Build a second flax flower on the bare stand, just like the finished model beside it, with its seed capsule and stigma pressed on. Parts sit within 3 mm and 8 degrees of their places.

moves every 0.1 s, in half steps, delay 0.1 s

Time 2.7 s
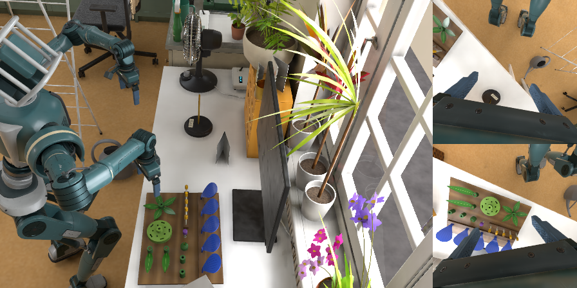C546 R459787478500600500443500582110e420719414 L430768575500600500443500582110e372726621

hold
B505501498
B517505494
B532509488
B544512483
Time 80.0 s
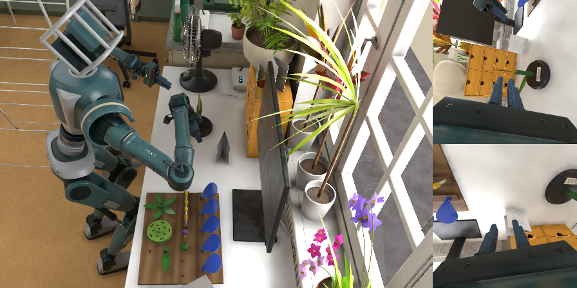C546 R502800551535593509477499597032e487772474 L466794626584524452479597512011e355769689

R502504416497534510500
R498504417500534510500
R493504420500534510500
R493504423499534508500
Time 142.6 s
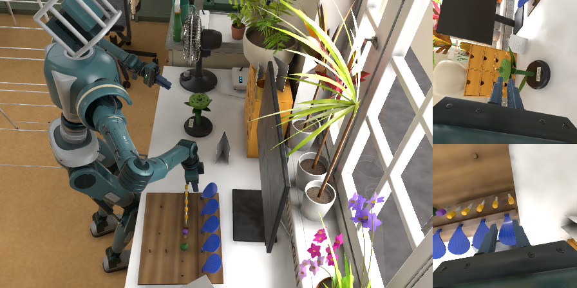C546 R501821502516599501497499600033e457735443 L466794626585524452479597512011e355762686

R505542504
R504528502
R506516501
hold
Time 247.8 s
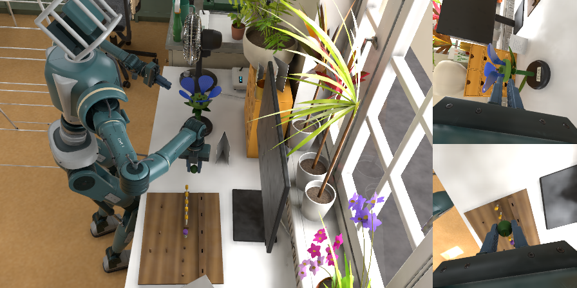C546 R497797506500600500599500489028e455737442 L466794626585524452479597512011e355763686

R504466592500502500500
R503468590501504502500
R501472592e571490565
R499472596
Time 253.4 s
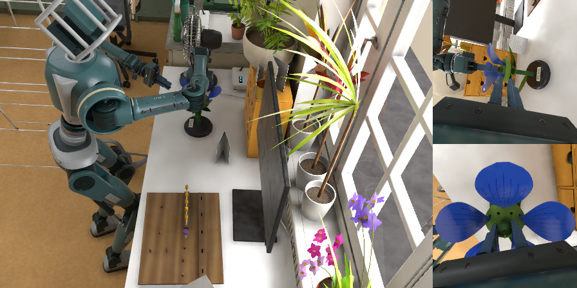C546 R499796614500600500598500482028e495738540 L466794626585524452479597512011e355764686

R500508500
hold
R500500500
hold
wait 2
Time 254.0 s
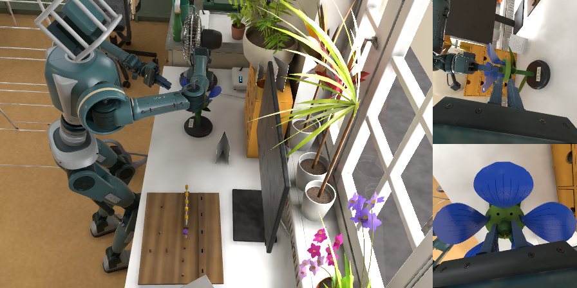C546 R499796614500600500598500482028e495738540 L466794626585524452479597512011e355764686

hold
hold
hold
hold
R500500500
hold
R498498501
R498496501
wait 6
R500500500500500500500
hold
hold
hold
R500500500500500500514
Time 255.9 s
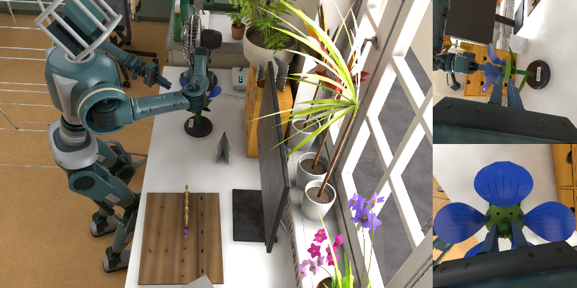C546 R499796614500600500598500482028e495738540 L466794626585524452479597512011e355764686

R500500500500500500510
hold
hold
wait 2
R500492500
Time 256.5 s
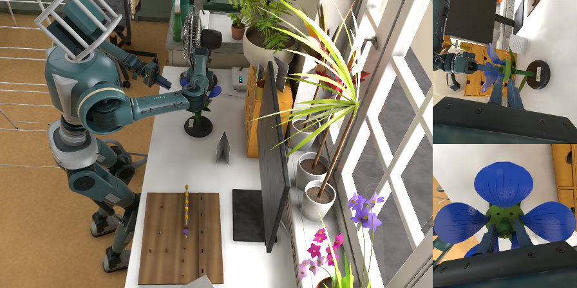C546 R499796614501600500598500482038e495738540 L466794626585524452479597512011e355764686

R501482502
R501470502
R500464500
R500452500
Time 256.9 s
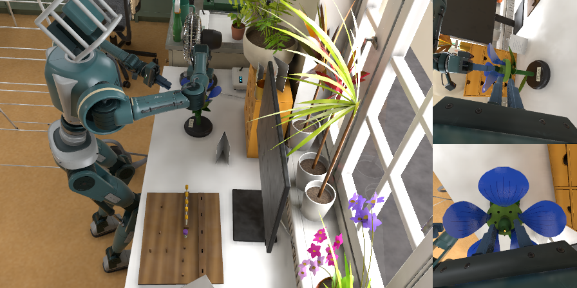C546 R499791614500600500598500482038e495736540 L466794626585524452479597512011e355764686

R500440497
R498434481
R494438459
R493462433500498500500
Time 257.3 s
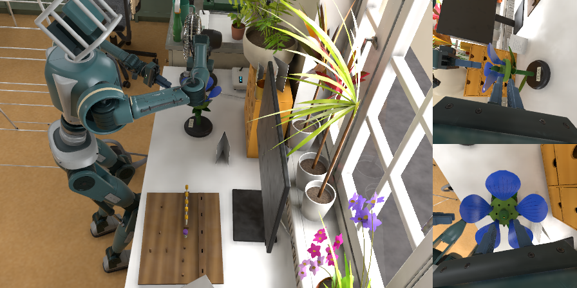C546 R499778611501600500598499482038e495730538 L466794626585524452479597512011e355764686

R494488412
R495502404500498503500
R496506401500498503500
R494510402498498501500
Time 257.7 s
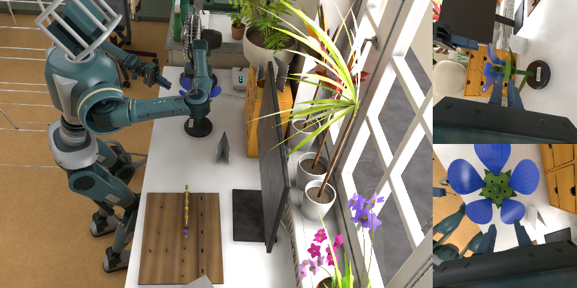C546 R498775592500600501599500484038e499729521 L466794626584524452479597512011e355764686

R495516404498498501500
R496518408498498501500
R497518405498498501500
R498522407
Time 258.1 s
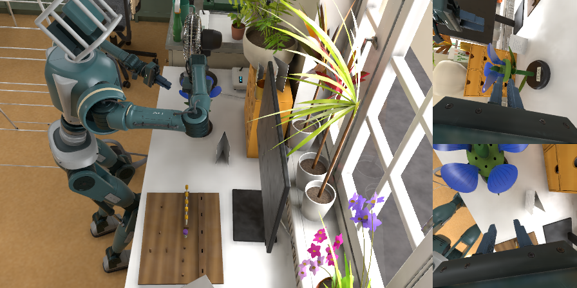C546 R497778571500600501599500485038e498731500 L466794626584524452479597512011e355764686

R496530408498498501500
R496534408
R497532410500498500500
R497528410500498500500
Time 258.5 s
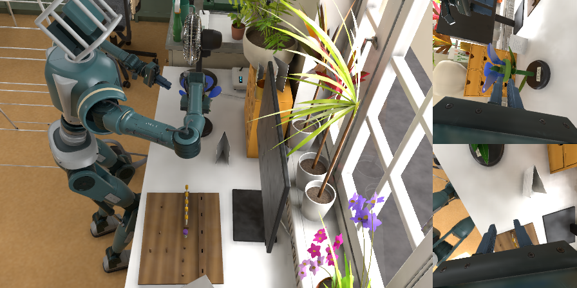C546 R496785551500600501599500487038e492735479 L466794626584524452479597512011e355764686

R498528407
R495530406498498501500
R492536406
R494536412500498500500
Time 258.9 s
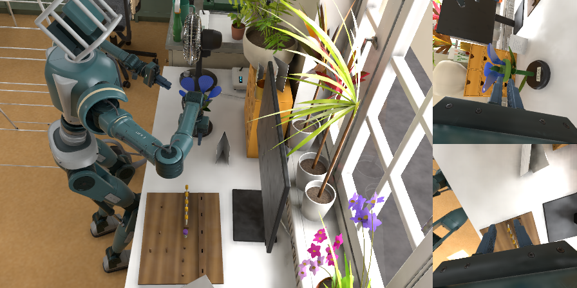C546 R495790533500600501599500488038e479738460 L466794626584524452479597512011e355764686

R496534411500498500500
R499532408
R504532405500498500500
R504528405
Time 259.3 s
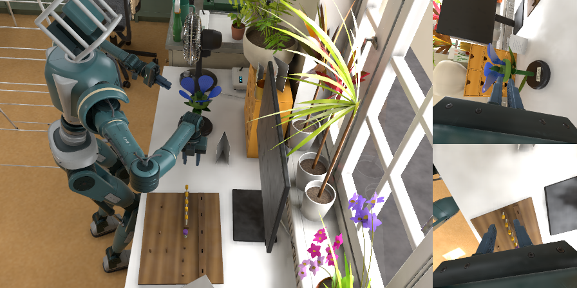C546 R494799510500600501599500489038e462738446 L466794626584524452479597512011e355764686

R501524407e425496466
R499526408497498500500
R497526410
R495526409e435492483
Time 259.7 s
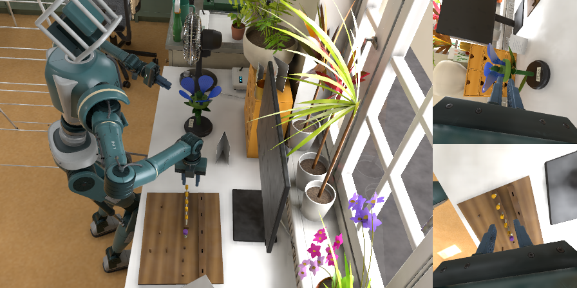C546 R494805490500600500600500491038e445736438 L466794626584524452479597512011e355764686

R491526407500500500500 Le499498498
R493522410e444494489
R494524412
R495542426
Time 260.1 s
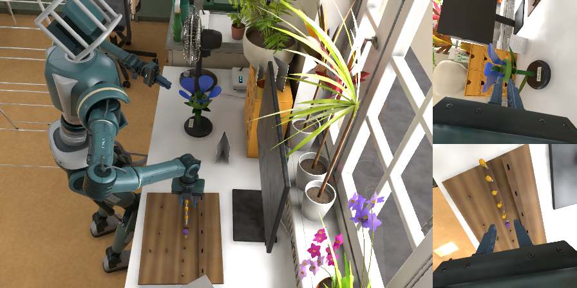C546 R493810470500600501600500491038e432733436 L466794626585524452479597512011e355764686

R496556441
R498562467
R498562487e518508501
R499552498
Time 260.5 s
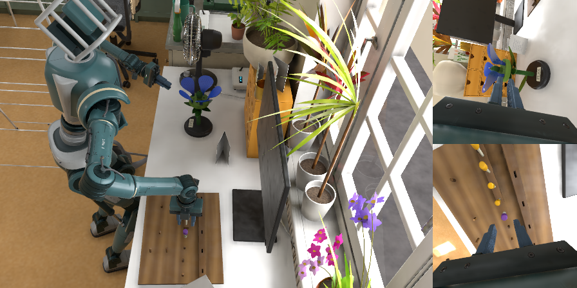C546 R492821459500600501600500491038e430733435 L466794626585524452479597512011e355764686

R498542501
R498530501
R498518501
R500508500
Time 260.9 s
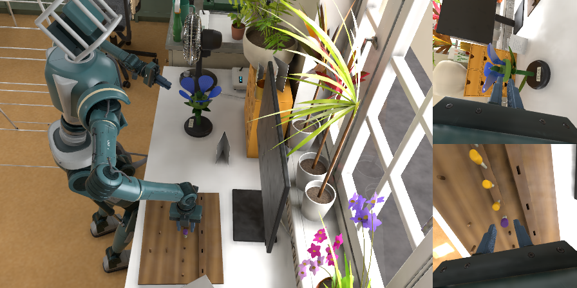C546 R491831459500600500600500491038e434735436 L466794626585524452479597512011e355764686

hold
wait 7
R500502500
R500506500
R500514500
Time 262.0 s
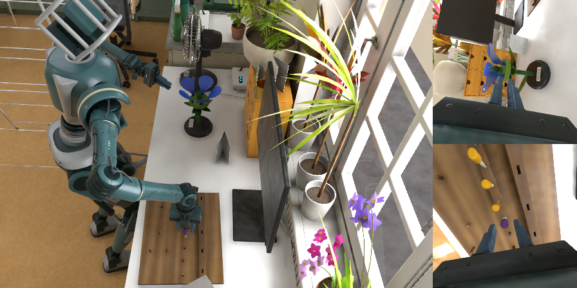C546 R491832459500600500600500491038e435735436 L466794626585524452479597512011e355764686

R500518500
R498520501
R497518500
R499514498
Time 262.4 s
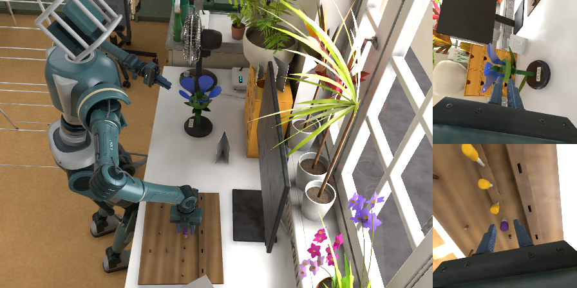C546 R491835459500600500600500491038e437735436 L466794626585524452479597512011e355764686

R500510500
hold
hold
hold
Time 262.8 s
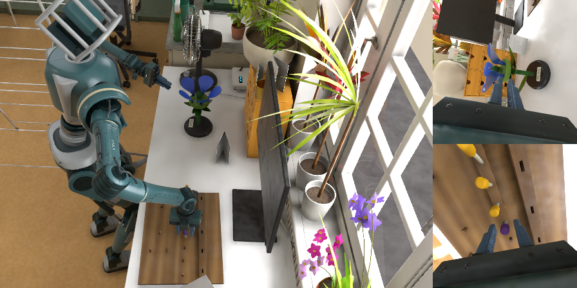C546 R491838459500600500600500491038e439735437 L466794626585524452479597512011e355764686

R500500500500500500493
hold
R500500500500500500493
hold
R500500500500500500493
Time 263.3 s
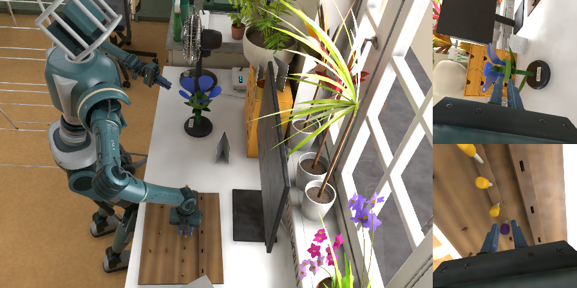C546 R491838459500600500600500491026e439735437 L466794626585524452479597512011e355764686

hold
R500500500500500500493
hold
hold
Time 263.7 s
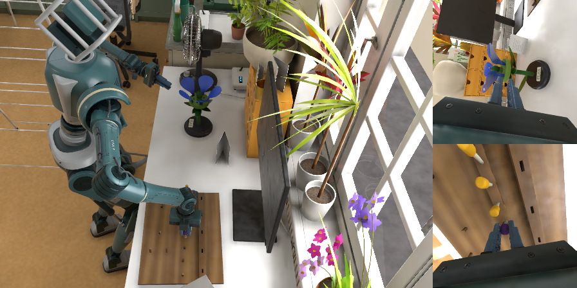C546 R491838459500600500600500491017e439735437 L466794626585524452479597512011e355764686

hold
R501500502500500500493
R501500502500500500504
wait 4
R500498500
R500496497
R499492498
R499490498
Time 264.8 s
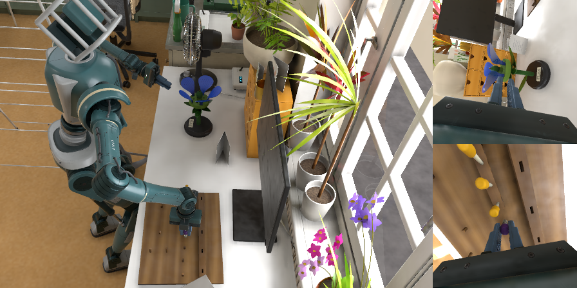C546 R491837459500600500600500491016e439735437 L466794626585524452479597512011e355764686

R499488498
R500486500
R500486500
R500482500e483504498
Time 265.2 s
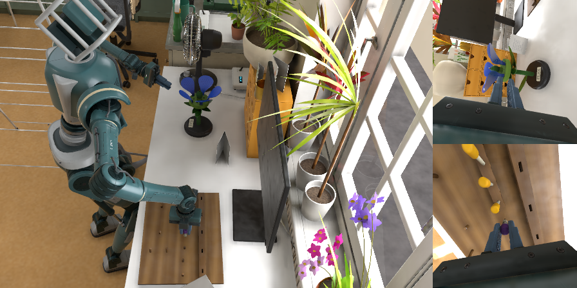C546 R491835459500600500600500491016e437735436 L466794626585524452479597512011e355764686

R500474500 Le500498500
R500464500e476498495
R502452499
R500444500
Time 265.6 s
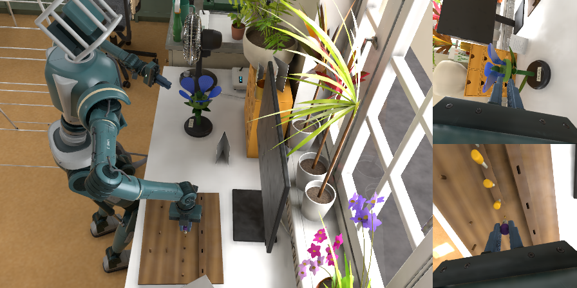C546 R491829459500600500600500491016e433734436 L466794626585524452479597512011e355764686

R501430502500500500500
R503422510
R505430536e492502499
R507444567
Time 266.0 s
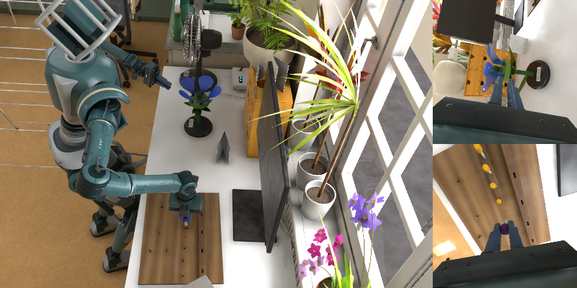C546 R492814460500600500600500491016e427733435 L466794626585524452479597512011e355764686

R511458584
R509466593501502502500
R508470591
R507474590e561514512
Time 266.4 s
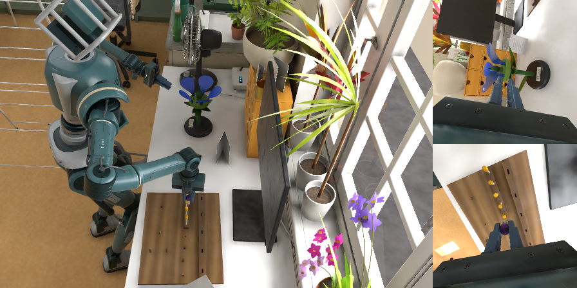C546 R493805474500600500600500491016e434734436 L466794626585524452479597512011e355764686

R506474595
R506474598500502500500
R511474594
R513472590
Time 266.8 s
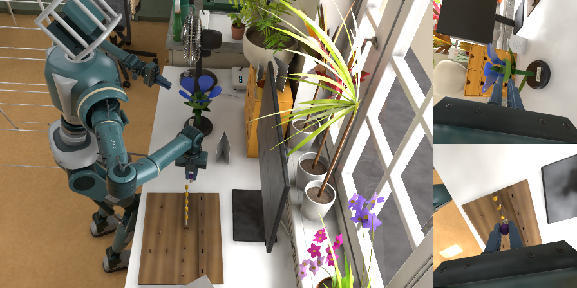C546 R495798495500600500599500490016e449736440 L466794626585524452479597512011e355764686

R509470588
R503470588500502500500
R501470589500504500500
R501472589
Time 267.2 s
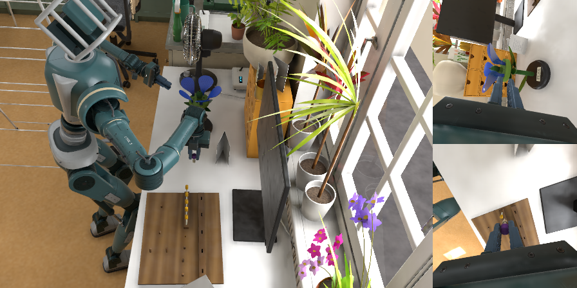C546 R497791517500600500599500488016e467737449 L466794626585524452479597512011e355764686

R505470586
R506466588502502499500
R503468590e559486576
R501470592500502500500
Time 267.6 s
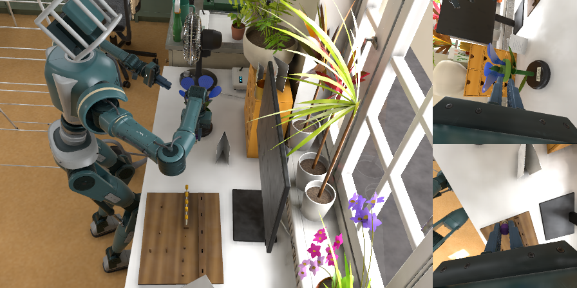C546 R498784536500600500599500486016e483737464 L466794626585524452479597512011e355764686

R503470590500504500500
R505472591
R504470589e532480586
R503466590503502500500
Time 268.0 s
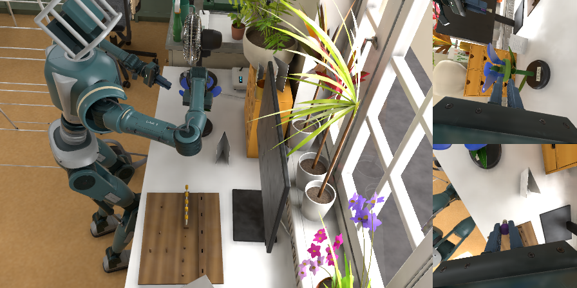C546 R498778556500600500599500484016e494734483 L466794626585524452479597512011e355763686

R503466595
R502470596500502500500
R499482596
R497490597502502499500
